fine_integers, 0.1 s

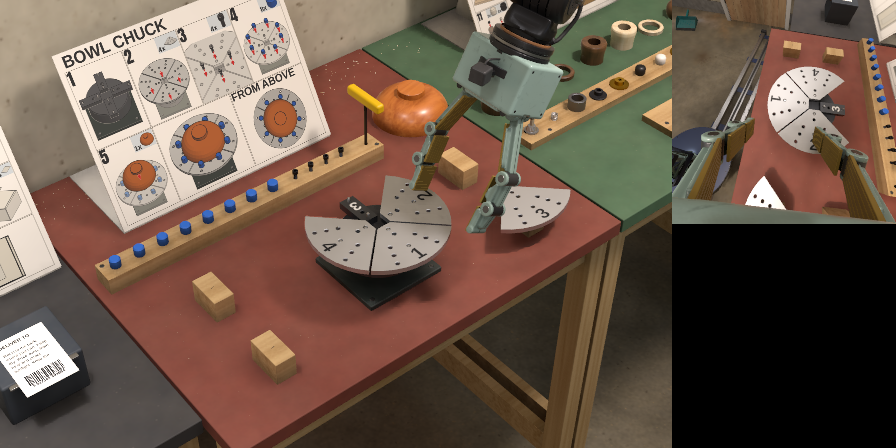R 525 252 135, -7 47 -88, 99 16 1, 114. Camera -531 977 1192, 67 -34 -65, -47 -88 -3
52492,25236,13474,-17658,-20816,-4570,11364

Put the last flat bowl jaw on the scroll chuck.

52860,19597,12775,-17688,-20844,-4425,11363
